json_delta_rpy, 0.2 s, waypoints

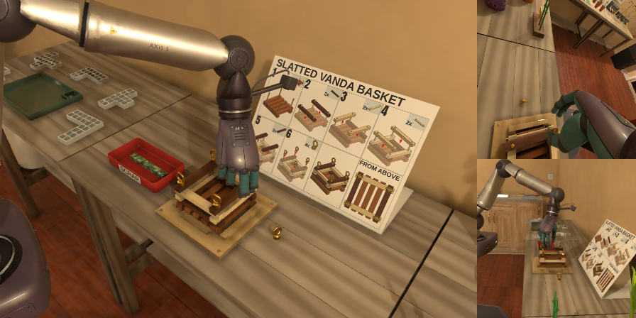R 533 -139 170, 9 29 -95, -40 -87 -30, 35, tips 14 22 124, 24 72 125, 7 72 125, -10 40 66, -21 39 60. Base. Camera 189 -617 672, 46 65 -61, 81 -58 -1

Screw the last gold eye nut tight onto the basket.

{"arm": {"position": {"x": 15.6, "y": -10.3, "z": 0.1}, "rotation": {"roll": -3.1, "pitch": 1.0, "yaw": 31.0}, "thumb": {"thumb_x": 0.2, "thumb_y": 0.1, "thumb_z": 0.0}, "index": {"index_x": 0.0, "index_y": -0.1, "index_z": 0.0}, "middle": {"middle_x": 0.0, "middle_y": -0.2, "middle_z": -0.1}, "ring": {"ring_x": 0.0, "ring_y": 0.0, "ring_z": -0.3}, "little": {"little_x": 0.6, "little_y": 0.1, "little_z": -0.7}}, "base": {"forward": 0.0, "left": 0.2, "turn_left": 0.0}}
